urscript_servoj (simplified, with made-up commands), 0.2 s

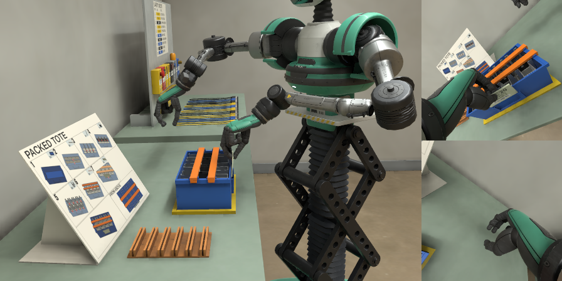R joints 87 63 -95 118 47 -85 95, 480 -264 178, 0 0 -100, 82 -58 0, 24, tips 15 27 124, 23 66 125, 6 66 125, -10 40 66, -21 39 60. L joints 48 54 -73 132 19 -61 53, 407 65 126, 21 -3 -98, -85 49 -20, 0, tips 15 -40 123, 24 -52 125, 6 -52 125, -10 -43 55, -22 -42 51. Torso joints 356. Base. Camera 1035 1193 507, -43 -87 -25, -89 45 -4
right: servoj([1.5221, 1.0990, -1.6515, 2.0583, 0.8201, -1.4838, 1.6521])
right: rq_move(191)
right: set_thumb([0.015, 0.027, 0.124])
right: set_index([0.023, 0.066, 0.125])
right: set_middle([0.006, 0.066, 0.125])
right: set_ring([-0.010, 0.040, 0.066])
right: set_little([-0.021, 0.039, 0.060])
left: servoj([0.8426, 0.9500, -1.2734, 2.3034, 0.3361, -1.0685, 0.9170])
left: rq_move(255)
left: set_thumb([0.015, -0.040, 0.123])
left: set_index([0.024, -0.052, 0.125])
left: set_middle([0.006, -0.052, 0.125])
left: set_ring([-0.010, -0.043, 0.055])
left: set_little([-0.022, -0.042, 0.051])
set_torso([0.356])
set_base([0.000, 0.000, 0.0000])

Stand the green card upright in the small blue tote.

right: rq_move(190)
right: set_middle([0.006, 0.065, 0.125])
left: servoj([0.8436, 0.9485, -1.2786, 2.2972, 0.3474, -1.0493, 0.8976])
left: set_thumb([0.022, -0.076, 0.102])
left: set_index([0.018, -0.029, 0.113])
left: set_middle([0.004, -0.034, 0.114])
left: set_ring([-0.010, -0.044, 0.055])
set_base([0.000, 0.000, -0.0001])
